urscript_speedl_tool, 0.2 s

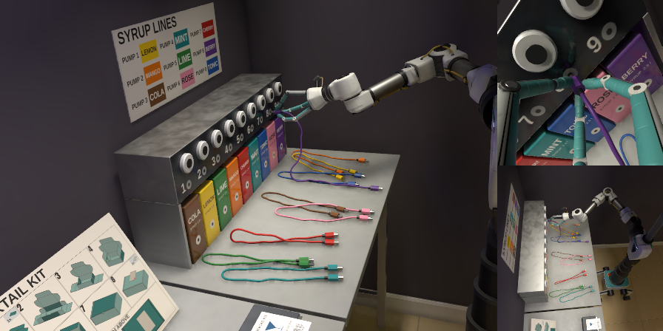R 62 564 1739, -81 39 44, 45 89 3, 11, tips 0 -17 198, 8 5 198, -8 4 198. Base. Camera 1681, -4 41 91, 99 10 0

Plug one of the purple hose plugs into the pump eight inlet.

speedl(in_tool([-0.001, -0.005, 0.017, 0.00, 0.00, 0.00]), a=5)
rq_move(220)
set_thumb([0.000, 0.000, 0.000])
set_index([0.000, 0.000, 0.000])
set_middle([0.000, 0.000, 0.000])
set_base([0.000, 0.000, 0.00])
